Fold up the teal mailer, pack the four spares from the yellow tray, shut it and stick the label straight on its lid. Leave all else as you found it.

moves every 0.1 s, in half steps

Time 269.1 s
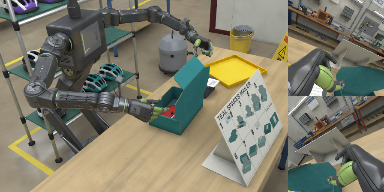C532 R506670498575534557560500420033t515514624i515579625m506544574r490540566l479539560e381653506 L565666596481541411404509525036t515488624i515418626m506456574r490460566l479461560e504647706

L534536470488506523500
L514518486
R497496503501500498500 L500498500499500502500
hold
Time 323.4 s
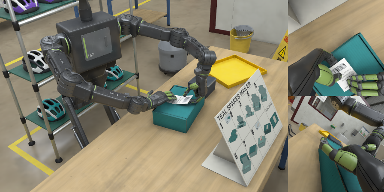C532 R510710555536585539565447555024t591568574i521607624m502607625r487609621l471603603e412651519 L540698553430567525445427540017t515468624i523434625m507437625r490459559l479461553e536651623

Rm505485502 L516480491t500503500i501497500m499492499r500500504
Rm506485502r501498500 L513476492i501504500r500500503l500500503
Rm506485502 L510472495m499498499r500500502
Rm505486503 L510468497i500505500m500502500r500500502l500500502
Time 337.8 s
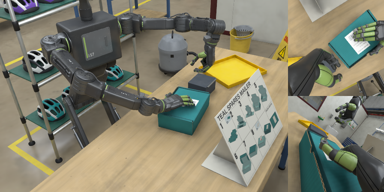C532 R530710545544584532574447540022t591568574i519604625m503607625r487607621l470602603e424655528 L552673583429564529449424540017t515469624i524437625m507437625r490460566l479461559e543640646

Ri500503499m498486502r496493503l493511493
Ri502503499m500486503r498493504l493510493
Ri505502500m502486503r500492504l497510493
Ri507500500m504485503r503490504l500507496
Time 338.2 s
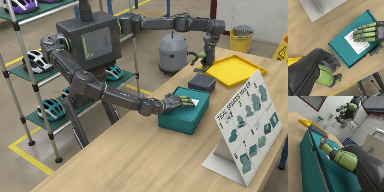C532 R529710544544584531574447540026t591568574i522608623m502610625r486610621l467603603e423656528 L552673583429564529449424540017t515469624i524437625m507437625r490460566l479461559e543640646

Ri506498501m505483502r505487504l500506496
Ri503495502m505483502r505485503l498505497
Ri498493503m503483502r503487503l494504497
Ri494492503m501483502r500489502
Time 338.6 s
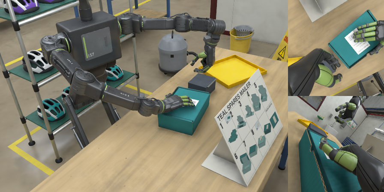C532 R530710544544584531575447540024t591568574i526606624m506608625r491607622l468603603e423655528 L552673583429564529449424540017t515469624i524437625m507437625r490460566l479461559e543640646

Ri491492502m499483502r496491502
Ri491492502m498483502r493493501l493504497 L498498499
Ri491494501m498484502r492494500l494504497
Ri494496501m498484502r493498499l500507495
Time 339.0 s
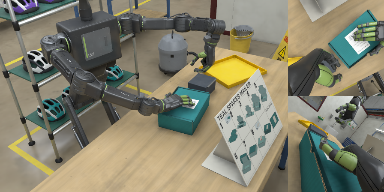C532 R530710545544584531574446540022t591568574i516603625m503606625r484603622l461606600e423655528 L552673583429564529449424540017t515469624i524437625m507437625r490460566l479461559e543640646

Ri499499500m499485502r496502499l503509494
Ri504501500r501505499l504509493
Ri509501500m500485502r508506499l502506494
R495516496i509501500m500485502r509504500l500505495
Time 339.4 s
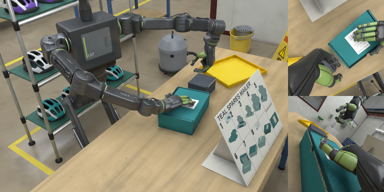C532 R530710544544584531574446540024t591568574i519606624m504608625r484607621l464616593e423656528 L552673583429564529449424540017t515469624i524437625m507437625r490460566l479461559e543640646

R497496497497500508500i509498501r506501500l499506493
R502478501i505492503r500498501l498506493
R515478524498514506500i499494502m498486501
R524490547499526504500i495500500m498496500
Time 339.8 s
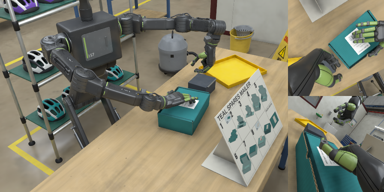C532 R533707547544586527578449536014t591568574i526600626m503594626r488608621l462623585e424652527 L553674582429563530449424540017t515469624i524437625m507437625r490460566l479461559e543640646

R514504539499520502500i494505499m499509499r499499500
R500514517m501517498
R493522502m503517497
R491522497m505517496
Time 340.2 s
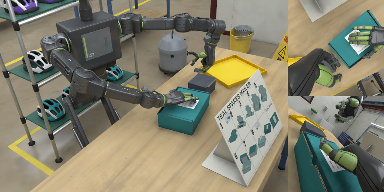C532 R533710550545586525580449531026t591568574i522607624m504612624r488607621l462623584e424653527 L552673583429564529449424540017t515469624i524437625m507437625r490460566l479461559e543640646

R492516497i499501500m505512497
R496508499i499497501m502502500r499498501
R499490502i498493503m498491502r499494502
R499474504i498488504m497488503r499491503
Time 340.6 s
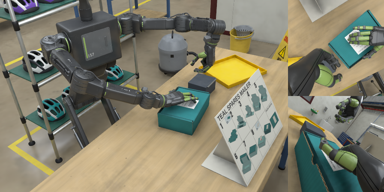C532 R533710550545586525580449531027t591568574i520606624m506613624r487606622l462623584e423653527 L553673583429564529449424540017t515469624i524437625m507437625r490460566l479461559e543640646

R481472510499498502500i499488504m497491502r499491503
R462480518499496502500i500497501m499495501r500499500
R453490519500496500500i501505499r501504499l500500501
R455498518500496500500i501508498m500499500r501506498
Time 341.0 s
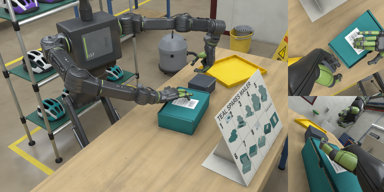C532 R527706553544586525580449533020t591568574i520599626m504607625r487603623l462624584e418649523 L552673583429564529449424540017t515469624i524437625m507437625r490460566l479461559e543640646

R471508511i501506498
R488518504
R491524501l499500499
R489522500i500501500
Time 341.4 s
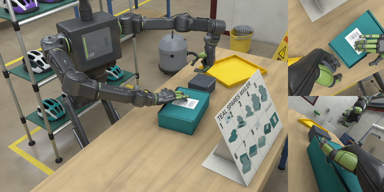C532 R523710554544586526579449533025t591568574i521607624m504609624r487607621l462623585e415651522 L553673583429564529449424540017t515469624i524437625m507437625r490460566l479461559e543640646

R489518500i500498501m499497501l499500500 L496498501
R493510502i500494502m499492503
R499492504i500490504m499487504r500496501
R500474500i501490503m500486503r500494502
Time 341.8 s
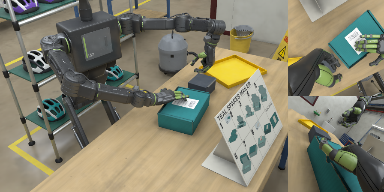C532 R523709555545586526579449533021t591568574i521603625m503606626r487606622l461623585e415652521 L552674583429564529449424540017t515469624i524437625m507437625r490460566l479461559e543640646

R486474486499496502500i501492503m501485502r500497501l500501499
R468482470499492502500i501501500m501492500r500501500
R459492460500490500500i500508498m501504499
R458498462500490500500i499508498m500510498
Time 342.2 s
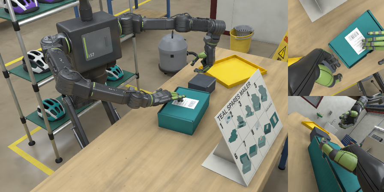C532 R517706548543586528577449538017t591568574i522602626m504598627r487606622l461624584e410648518 L552673583429564529449424540017t515469624i524437625m507437625r490460566l479461559e543640646

R475510476m500510498
R490518492m500506499
R492526504r500501500
R486526504
